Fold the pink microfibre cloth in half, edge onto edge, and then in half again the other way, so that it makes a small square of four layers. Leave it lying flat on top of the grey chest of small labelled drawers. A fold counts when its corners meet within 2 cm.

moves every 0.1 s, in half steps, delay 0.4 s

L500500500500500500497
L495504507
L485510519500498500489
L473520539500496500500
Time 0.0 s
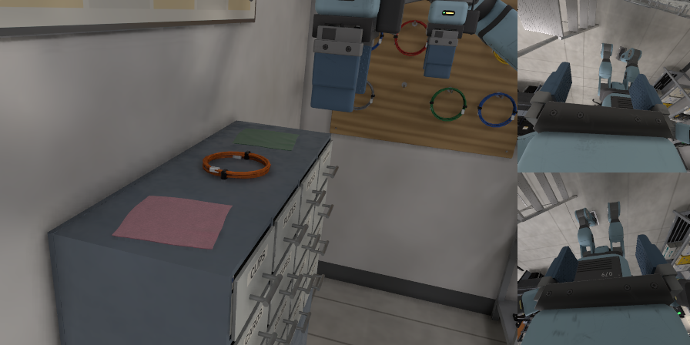C520 R579522445500600500532500595094e627492532 L524520365500600500532500595094e562490273

L459530559500496500492
L451538569500494500500e466498568
L450538572500494500492e467498574
L450536572500494500500e468504576
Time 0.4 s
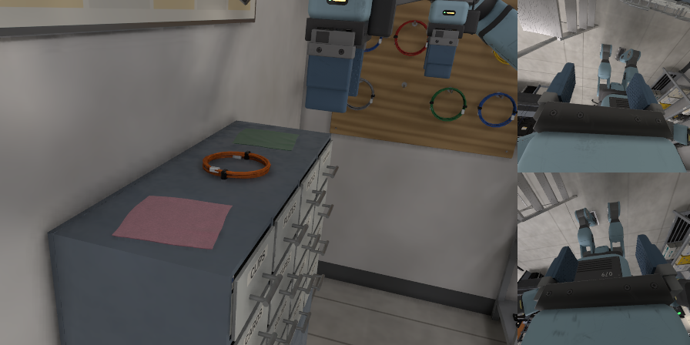C520 R579522445500600500532500595094e627492532 L521523369500600500530500595083e559490278

L450538572501494502492e467510579
L450538572501494502500e469514578
L450538572501494502491e473516580
L449538573501494502500e474520582
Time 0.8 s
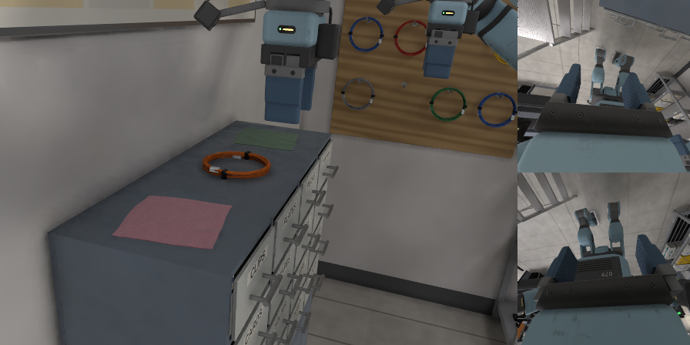C520 R579522445500600500532500595094e627492532 L510531385501600500526500597067e552490294

L449536573500494500492e477524587
L450536572500494500500
L450538572501494502492
L450538572501496502500
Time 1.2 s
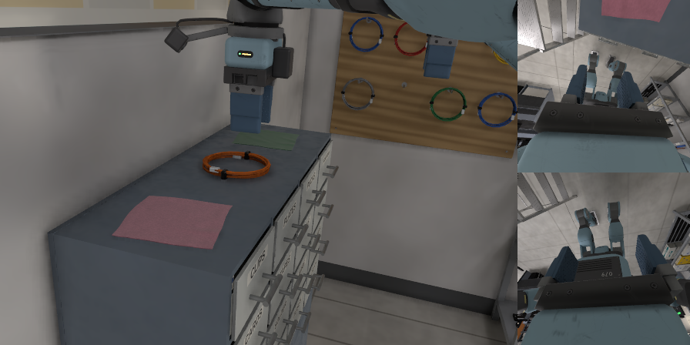C520 R579522445500600500532500595094e627492532 L499539401500600500521500598050e545494312

L450538572501496502495
L454534566501494502500
L461528555501494502500
L472520540
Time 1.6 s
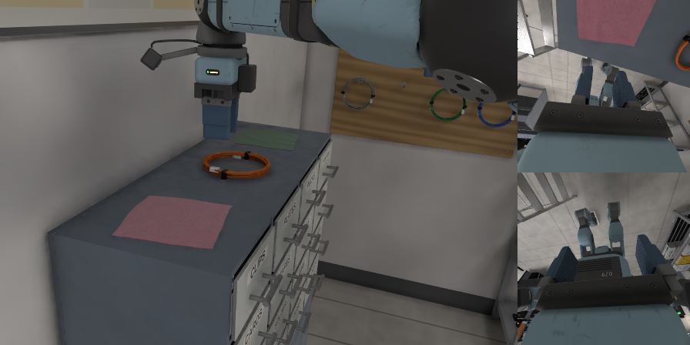C520 R579522445500600500532500595094e627492532 L488547417501600499517500598034e541501332

L482512526
L491506512
L497502504500498500497
L498500501500498500497
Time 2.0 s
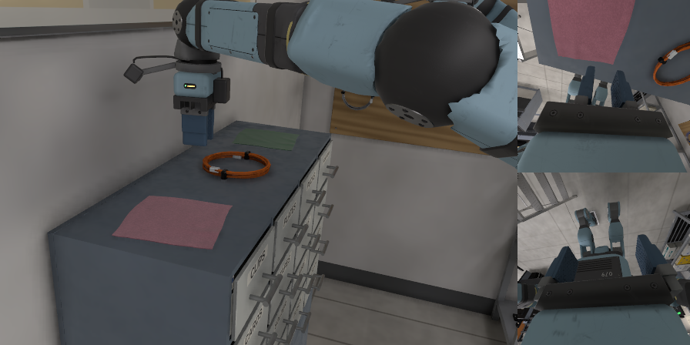C520 R579522445500600500532500595094e627492532 L479554429501600500514500599029e540510350

hold
L500500500
hold
hold
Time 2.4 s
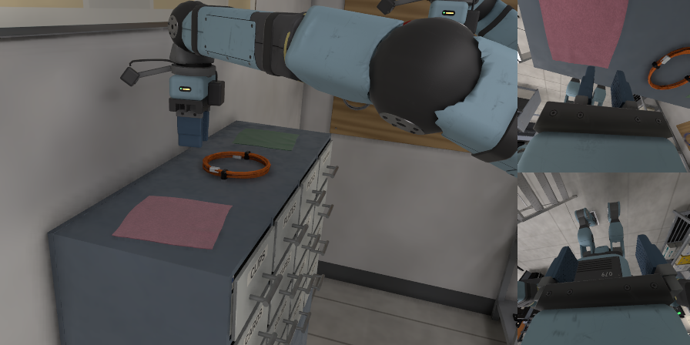C520 R579522445500600500532500595094e627492532 L478555431500600500513500599026e541512353

L498512505
L497526511
L494544519498500501500
L492558523496500502500
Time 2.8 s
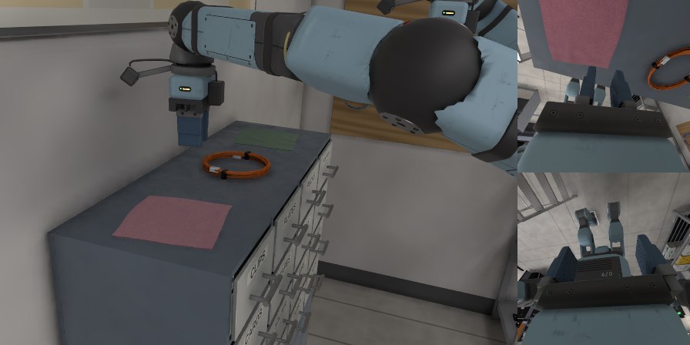C520 R579522445500600500532500595094e627492532 L478555430500600500513500599026e541512353

L493568522e500532534
L495568516498500501500
L497566511
L499564507
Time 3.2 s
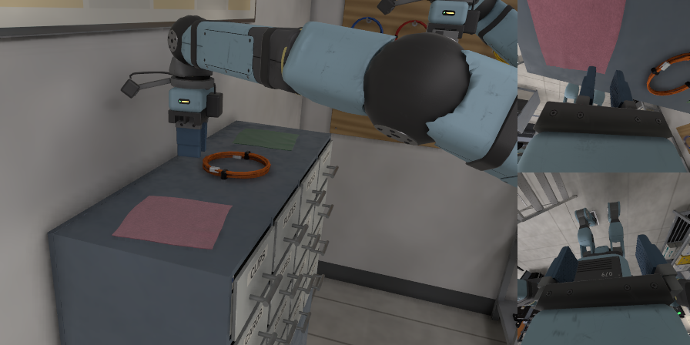C520 R579522445500600500532500595094e627492532 L477564434500600499513502599026e541518358

L499554503
L498542501
L499526498
L502516499
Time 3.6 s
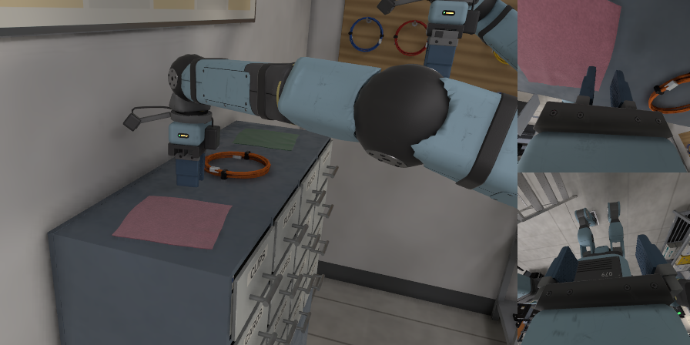C520 R579522445500600500532500595094e627492532 L476579437499600498513502599026e540525361

hold
L500510500499500498500
hold
hold
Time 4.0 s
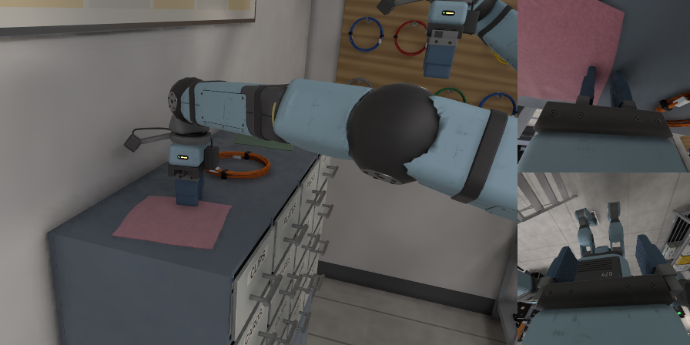C520 R579522445500600500532500595094e627492532 L476585437499600498513502599026e539528361

L499508498500500500495
L499506498500500500489
hold
L499506498502500499482
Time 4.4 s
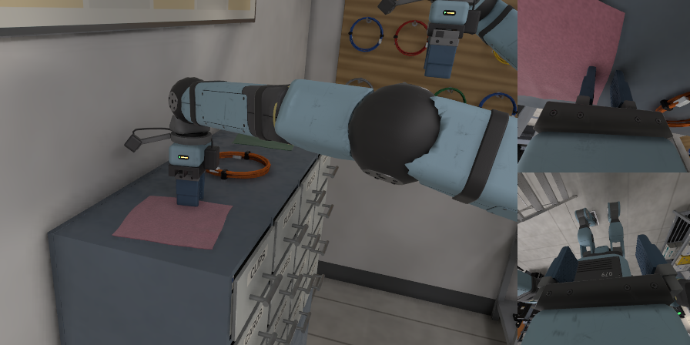C520 R579522445500600500532500595094e627492532 L476585437500600497513503599026e540528362

L498506496
hold
L499508498
L498508496
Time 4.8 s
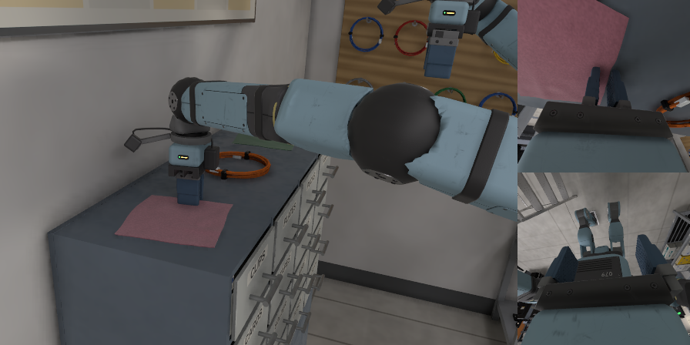C520 R579522445500600500532500595094e627492532 L476585436499600497513503599002e539528361

hold
L498506496
L500498496502500499500
L500488496506500499500
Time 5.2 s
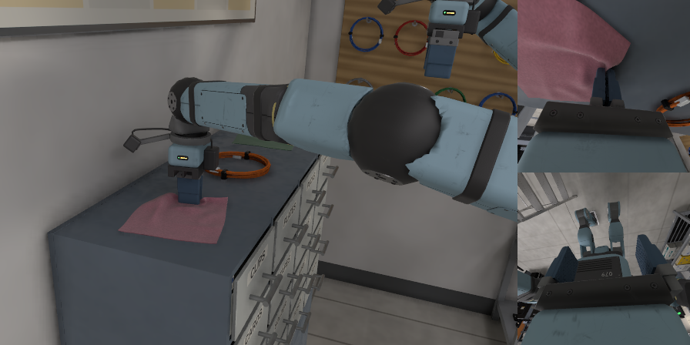C520 R579522445500600500532500595094e627492532 L476585436499600498513502599002e539528360

L498470492512500498500
L497456486519500497500
L498460483519500497500
L499474482514500497500
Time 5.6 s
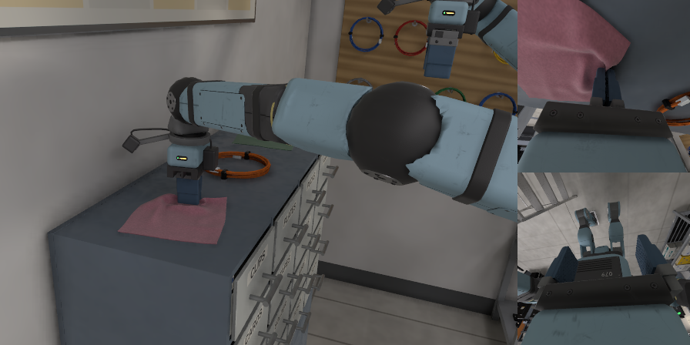C520 R579522445500600500532500595094e627492532 L475584435500600500513500599002e538527358

hold
L499498498503500501500
L501500502
hold
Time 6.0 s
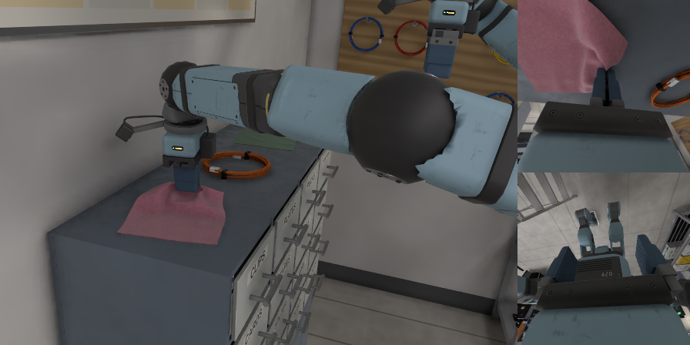C520 R579522445500600500532500595094e627492532 L475576432502599512513487598002e536523348

hold
L499494489506498499500
L497488477514498497500
L493484458523498497500
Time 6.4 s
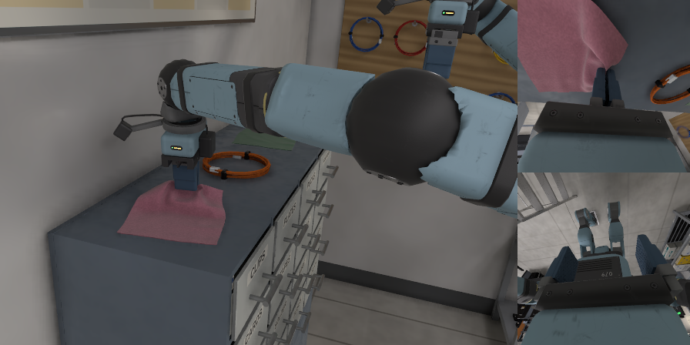C520 R579522445500600500532500595094e627492532 L475575432501599514513486598002e536522347

L493486445528496496500e489494404
L494492438528496496500
L492504439525498496500
L492520443519500497500
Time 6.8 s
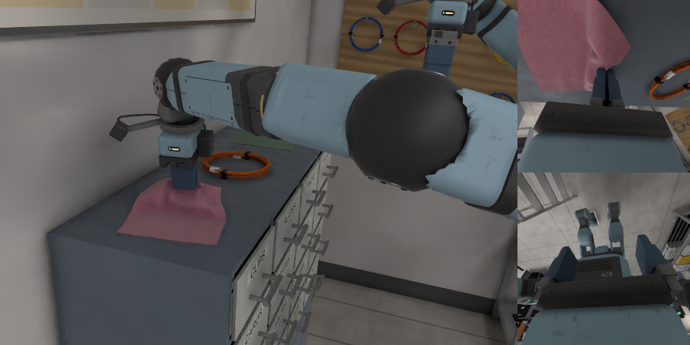C520 R579522446500600500532500595094e627492532 L474573427502597523511477597002e534522337

L493530449511500499500
L496534463
L498534479
L499528489
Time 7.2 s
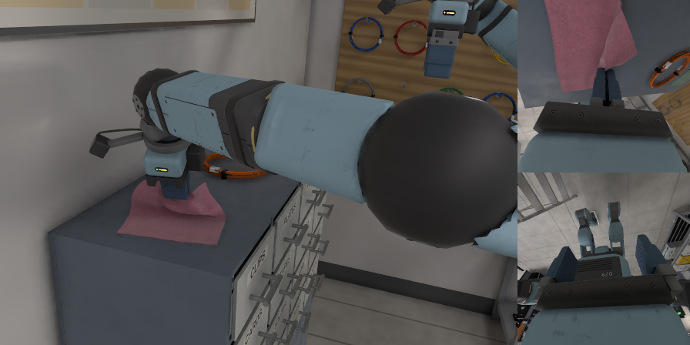C520 R579522445500600500532500595094e627492532 L473574413504591541509459591002e533524316

L500518496
hold
hold
hold
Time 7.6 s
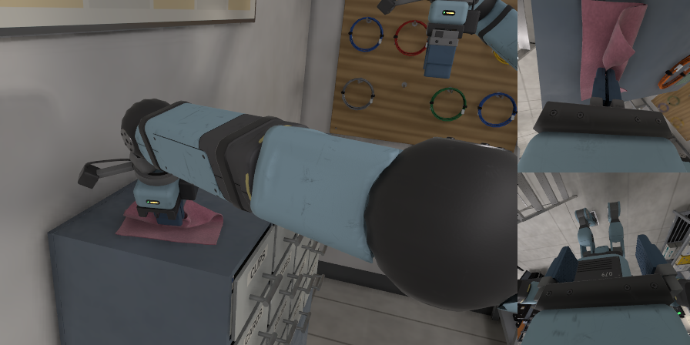C520 R579522445500600500532500595094e627492532 L472581408504591542509458590002e533528310

hold
L499500494
L498500488
L497500486
L499500489500500500514
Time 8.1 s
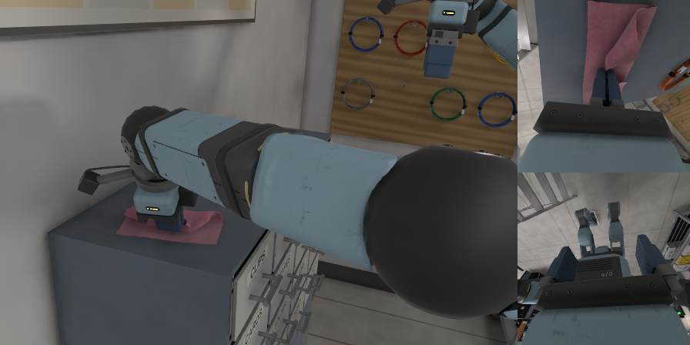C520 R579522445500600500532500595094e627492532 L472582407504591542509458590002e533528310

hold
hold
L500500500
L501498497
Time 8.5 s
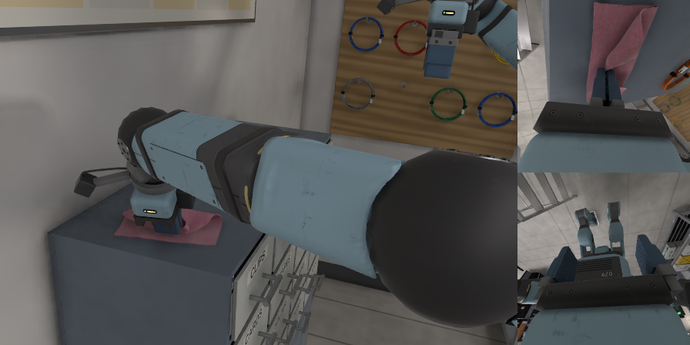C520 R579522445500600500532500595094e627492532 L472582405504591542509458590002e533529308

L500484491
L497468490499496498505
L490458499493474495500e505462513
L485458510485452490500e507448535
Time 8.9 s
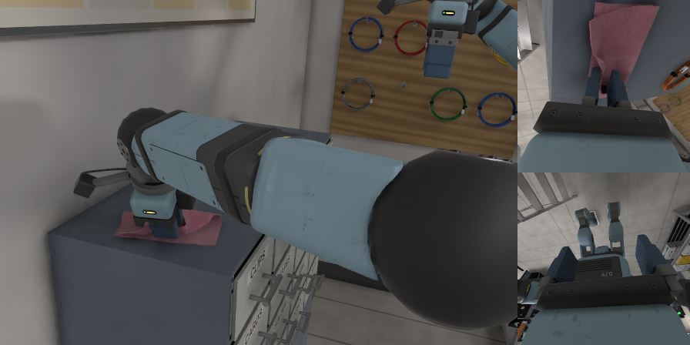C520 R579522445500600500532500595094e627492532 L472582404504591542509458590016e533528308

L482468517482440487500
L479482516481434485504
L479492516481432485500
L479496516481432485500
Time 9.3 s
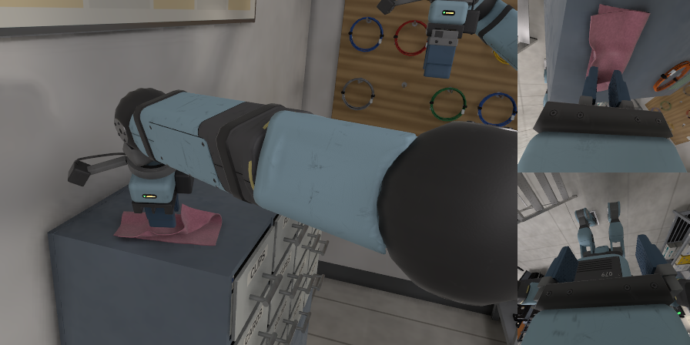C520 R579522445500600500532500595094e627492532 L470574404500593538489463592021e534521311

L482500517481434485500
L482502517480434484504
L482502517480434484500
L482502517482436487500
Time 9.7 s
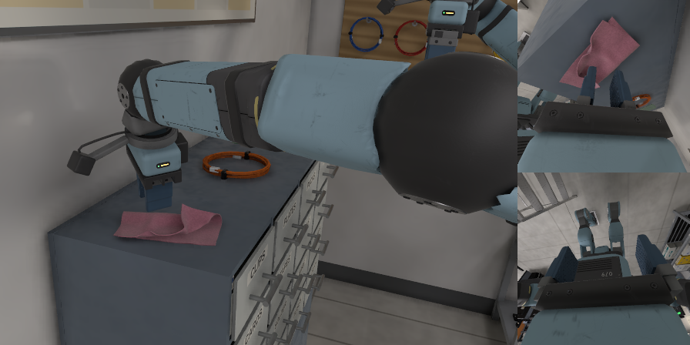C520 R579522445500600500532500595094e627492532 L465571407496597522441480578025e535516324

L483500516483444489500
L487500514485454490500
L491500509490468494500
L494502506494482497500
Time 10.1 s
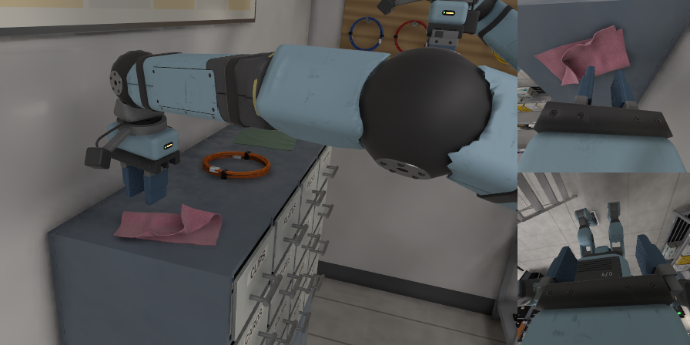C520 R579522445500600500532500595094e627492532 L461571411501600507408498540029e536518342

L498500501497492499500
L500500500
L500500500500500500500
hold
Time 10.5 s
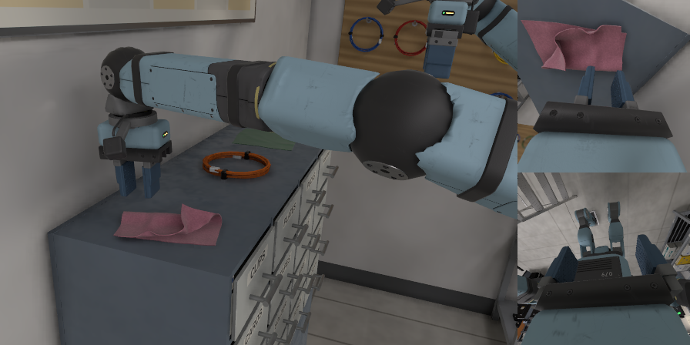C520 R579522445500600500532500595094e627492532 L459571413506600499401506515029e538525355

hold
L502500504500510500471
L503500505501522502500
L508504507502538504500
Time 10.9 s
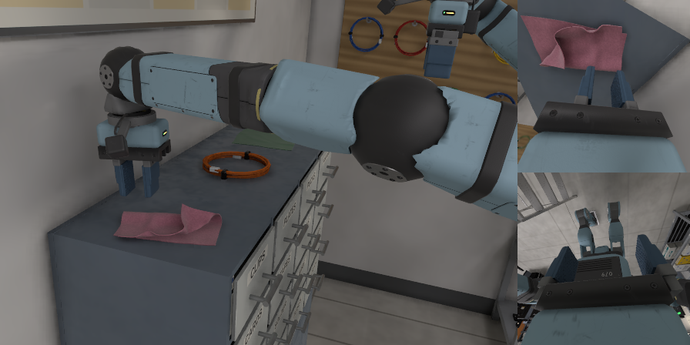C520 R579522445500600500532500595094e627492532 L459571413506600499401506514029e538525356

L514510509504550507500e496472472
L522518507507554512500
L533522503509552516500
L546530493513536520500
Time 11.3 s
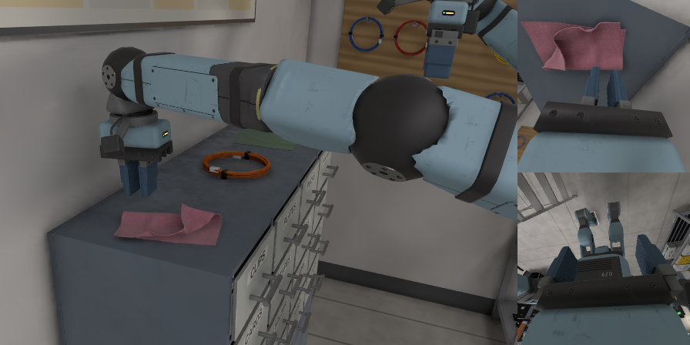C520 R579522445500600500532500595094e627492532 L460572415505600499405505530000e538524355

L555536484517518523500
L549530481512506514500
L538516482
L529508482
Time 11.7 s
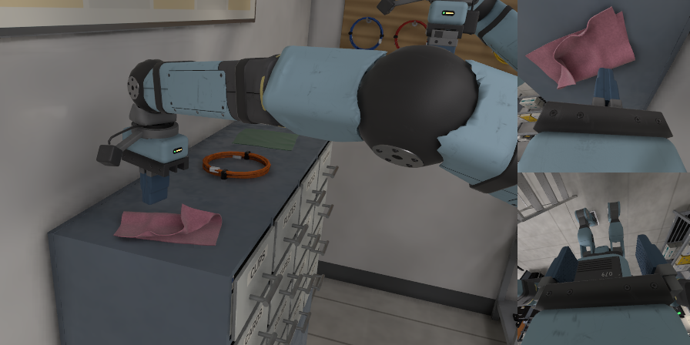C520 R579522445500600500532500595094e627492532 L467577415493600505422491562000e537515339

L528506480
L528504476
L527502474e498504458
L527504474497500495500
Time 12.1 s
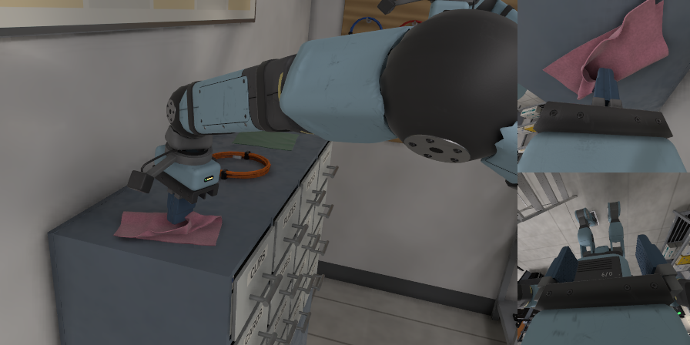C520 R579522445500600500532500595094e627492532 L477582411486598511425483564000e537509326

L528508476493500490500
L523508483492500489500
L517504486492500489500
L510490493
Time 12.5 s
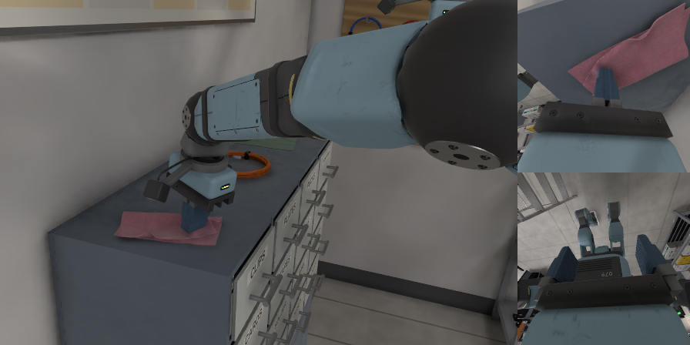C520 R579522445500600500532500595094e627492532 L483582406488599510424484564000e537509318

L499470498497498499510
L487452505499492498507
L473444512498484496516
L451456522496472493500
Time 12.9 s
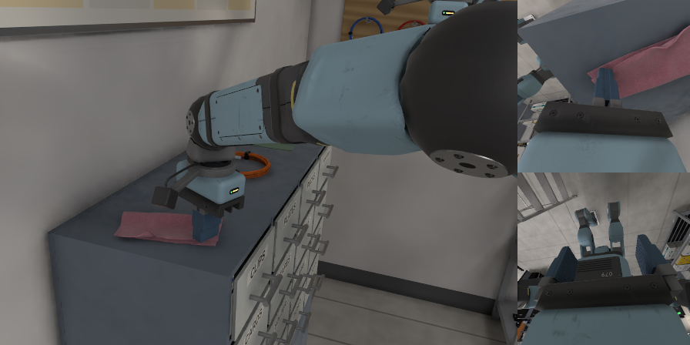C520 R579522445500600500532500595094e627492532 L487582403495600505424493564000e538508317

L434472529495462491520
L425490529495456491500
L425498529495456491505
L436504528496462493500
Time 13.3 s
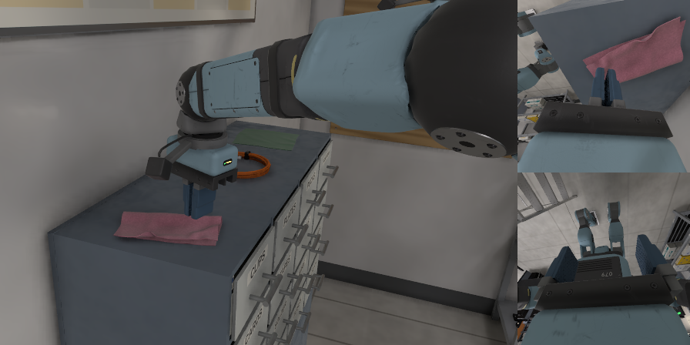C520 R579522445500600500532500595094e627492532 L480572405497600503416496554012e538507323

L449506523497470495500
L465506514498480496500
L478504510499488498500
L490504503498494501500
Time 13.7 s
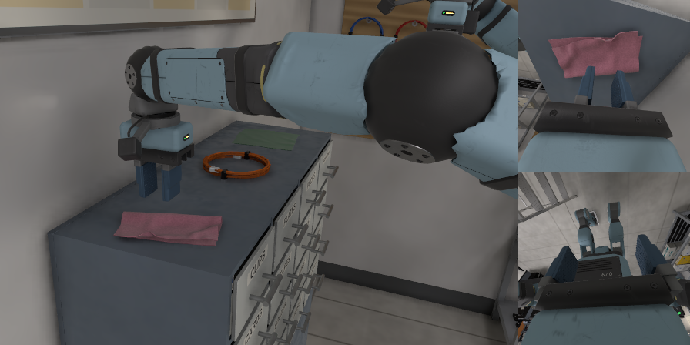C520 R579522445500600500532500595094e627492532 L465570411504600500403504525029e537517344

L498502501
hold
L500500500
L497502499500498500500
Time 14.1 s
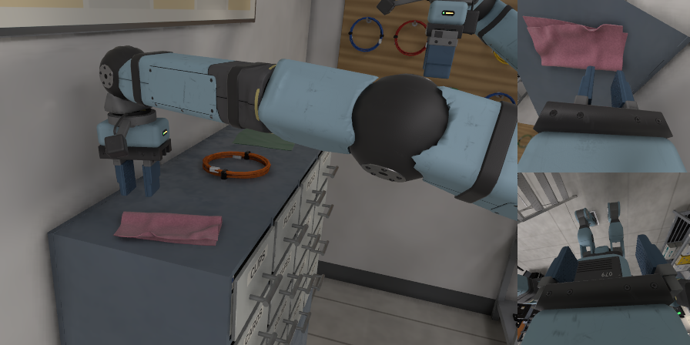C520 R579522445500600500532500595094e627492532 L459571413507600499401507514029e538525356

L491508496500494500500
L486518494500490500500
L479534491500484500500
L476548490501482502500
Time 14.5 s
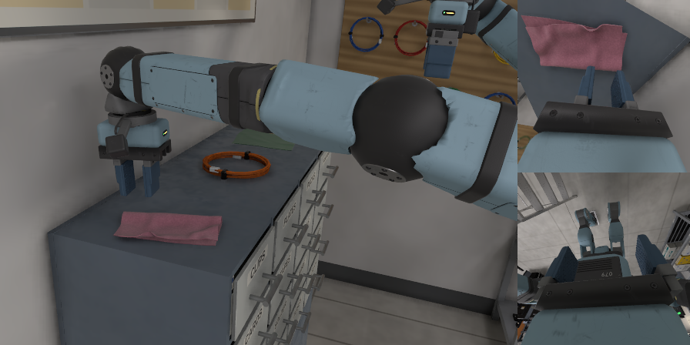C520 R579522445500600500532500595094e627492532 L459571413506600499401506513029e538525356

L483550493
L494542497
L500530500
L500516500500498500493
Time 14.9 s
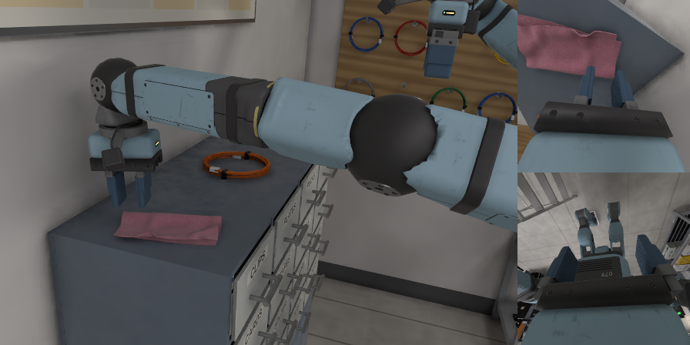C520 R579522445500600500532500595094e627492532 L455578411506600500400506502029e538533360

L502508499
L503508501500500500486
hold
L504508500499500498471
